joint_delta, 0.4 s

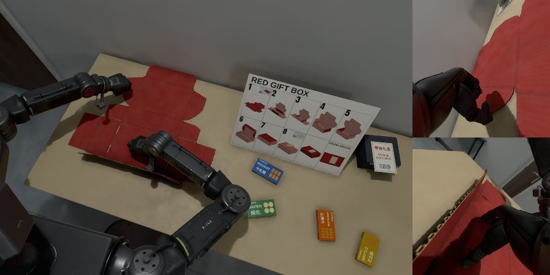R joints 57 37 -74 110 73 -57 -16, 432 -11 14, 1 1 -100, 15 99 2, 81, tips 13 -11 103, 18 87 105, 3 91 105, -10 90 102, -24 88 86. L joints 83 34 -103 70 87 -25 -13, 678 138 32, 25 2 -97, -65 74 -15, 4, tips 13 -15 91, 16 -27 66, 5 -37 62, -8 -34 55, -18 -33 50. Torso joints 640. Base. Camera 140 -334 1027, 38 9 -92, 24 -97 0

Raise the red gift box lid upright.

R492508493532479494528500t500500500i500502499m503495501r500500500l500500499 L500500500500501500499499t500500499i500500500m500500500r500500500l500500500 B500500500
